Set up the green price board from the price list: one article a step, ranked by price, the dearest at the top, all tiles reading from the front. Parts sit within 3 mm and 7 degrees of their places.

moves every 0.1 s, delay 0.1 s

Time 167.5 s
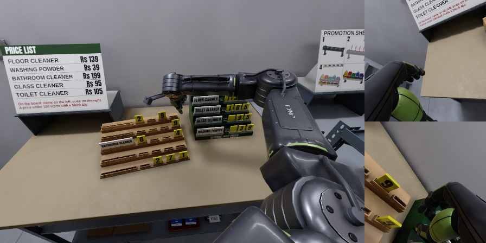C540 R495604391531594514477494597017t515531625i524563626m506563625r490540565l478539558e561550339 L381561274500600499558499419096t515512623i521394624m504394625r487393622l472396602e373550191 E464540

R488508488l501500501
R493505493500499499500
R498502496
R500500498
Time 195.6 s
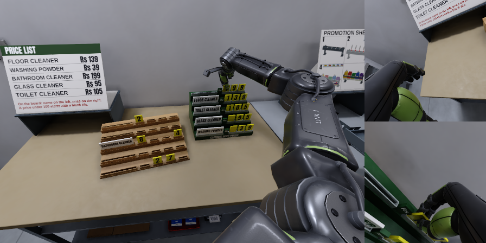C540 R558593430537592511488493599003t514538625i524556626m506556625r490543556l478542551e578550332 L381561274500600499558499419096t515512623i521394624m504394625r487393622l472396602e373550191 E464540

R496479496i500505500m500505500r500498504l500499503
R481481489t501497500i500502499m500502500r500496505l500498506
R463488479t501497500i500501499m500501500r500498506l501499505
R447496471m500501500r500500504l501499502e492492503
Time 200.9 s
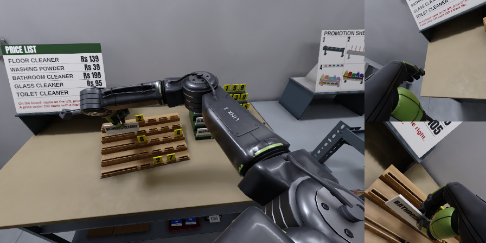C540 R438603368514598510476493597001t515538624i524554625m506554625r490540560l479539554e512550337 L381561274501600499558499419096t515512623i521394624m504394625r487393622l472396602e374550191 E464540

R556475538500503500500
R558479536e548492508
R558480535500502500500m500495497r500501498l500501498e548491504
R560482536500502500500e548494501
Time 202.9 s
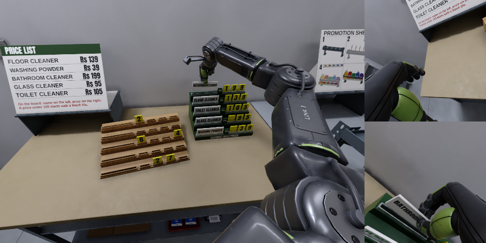C540 R529586427515599508487494599001t515538624i524554625m506554625r490543556l478542551e569548336 L381561274500600499558499419096t515512623i521394624m504394625r487393622l472396602e373551191 E464540

R499499498501500497500
R498501498502499492500
R498502498502498492500
R499503498501499495500
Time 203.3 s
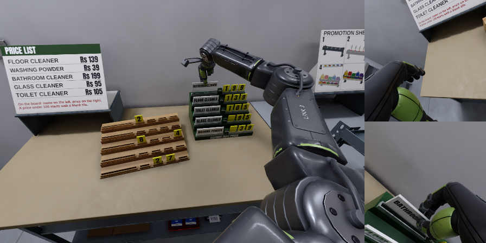C540 R528587427522597510486493599001t515538624i524554625m506554625r490543556l478542551e568548337 L381561274500600499558499419096t515512623i521394624m504394625r487393622l472396602e373551191 E464540

R500504498
R500504498
R500503498
R498502499
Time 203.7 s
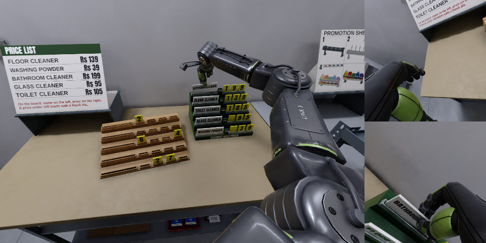C540 R528589426525596510485493599001t515538624i524554625m506554625r490543556l478542551e568549337 L381561274500600499558499419096t515512623i521394624m504394625r487393622l472396602e373551191 E464540

R497502499
R499503499500500501500
R501504498500500503500
R503504498499500505500
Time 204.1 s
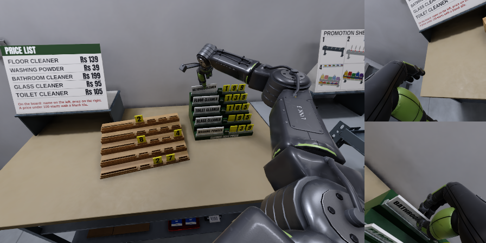C540 R528591427524597510485493599001t515538624i524554625m506554625r490543556l478542551e567550337 L381561274500600499558499419096t515512623i521394624m504394625r487393622l472396602e373551191 E464540

R503503499499500505500
R502501499
hold
hold
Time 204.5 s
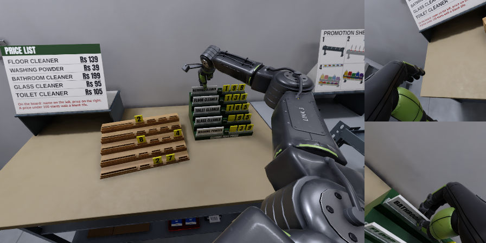C540 R528593427518598509486494599001t515538624i524554625m506554625r490543556l478542551e569551337 L381561274500600499558499419096t515512623i521394624m504394625r487393622l472396602e373551191 E464540

Rt500507498i499496499m500496498
R500499498t500502499i500499499m500499499
R500498498t500499500i500501500m500501500
R500496498t500497500i500504500m500503500
R500489498t500496500i500505500m500505500
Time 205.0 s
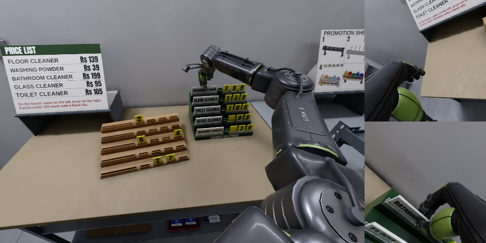C540 R528593426519598509486494599002t515537624i524554625m507554625r490543556l478542551e569551337 L381561274500600499558499419096t515512623i521394624m504394625r487393622l472396602e373551191 E464540

R500482498
R500475497t500498500i500503500m500504500r500498502l500499501
R501470494t500495500i500506500m500507500r500498506l501498505
R501466487t500486500i500515500m500515500r500500505l500499503e505487496
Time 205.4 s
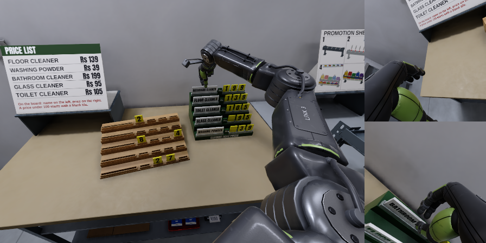C540 R529586426519598509486494599011t515533624i524560625m507559625r490542556l478542551e569549336 L381561274500600499558499419096t515512623i521394624m504394625r487393622l472396602e373551191 E464540

R502465480r500500504l501498505e510486493
R504466473r500500502l500500503
R504468467r500500502
R505473464r500500502l500500502
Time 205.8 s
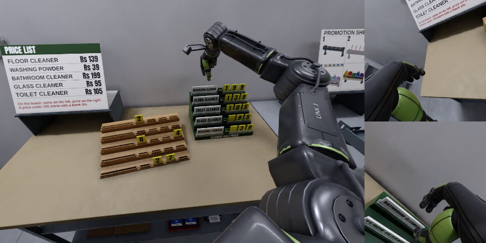C540 R529572418518598510486493599038t515520624i524574625m507574625r490541562l478540557e574543334 L381561274500600499558499419096t515512623i521394624m504394625r487393622l472396602e373550191 E464540

R505478463r500500502
R504485467r500500502
R503489472r500500502l501500501
R502493480
